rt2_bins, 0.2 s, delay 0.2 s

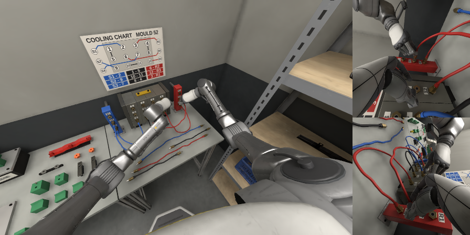R 781 -300 136, 63 10 -77, -16 99 0, 0, tips 18 40 123, 19 62 124, 7 49 69, -11 46 62. L 765 -144 158, 74 5 -67, -29 92 -25, 11, tips 17 -31 122, 18 -71 123, 7 -47 80, -11 -44 71. Base. Camera 133 -28 713, 65 -22 -73, -32 -95 0

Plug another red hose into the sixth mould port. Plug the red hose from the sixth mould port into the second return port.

0 129 128 128 128 128 128 255 128 128 128 128 128 128 128 128 128 128 128 128 128 128 128 128 128 128 228 128 128 128 128 128 128 128 128 128 128 128 128 128 128 128
